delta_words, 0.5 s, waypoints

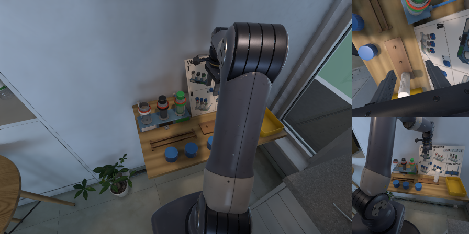R 161 501 592, 0 100 0, -28 0 96, 58. Base. Head -17 50. Camera 719, 0 76 65, 100 0 0

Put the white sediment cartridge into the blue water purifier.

R right 107 down 15 near 15 tipaway 0 B500500500
